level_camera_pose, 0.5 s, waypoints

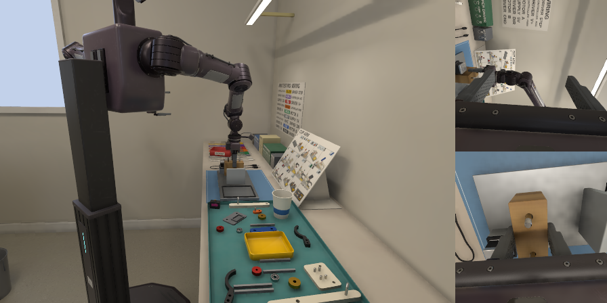R 40 403 1266, 0 100 0, 8 0 -100, 46. L -335 109 1448, 100 0 4, 0 -100 0, 110. Base. Camera 1349, 0 26 97, 100 -2 0
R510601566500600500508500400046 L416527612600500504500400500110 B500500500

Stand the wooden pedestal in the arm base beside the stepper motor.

R510604566500600499508499400040
